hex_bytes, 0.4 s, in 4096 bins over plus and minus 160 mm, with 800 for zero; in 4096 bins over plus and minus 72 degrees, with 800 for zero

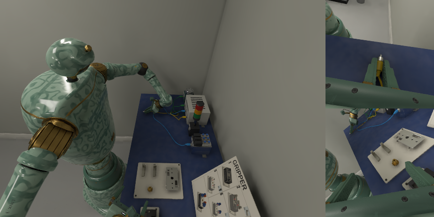R -100 709 229, 24 50 83, 88 24 -40, 110. L -105 818 891, -77 63 9, 12 0 99, 13. Base. Camera 835, 2 66 75, 100 -3 0

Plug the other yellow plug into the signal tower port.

8008008008008008000009667CE67579A7FE853FF3800800800
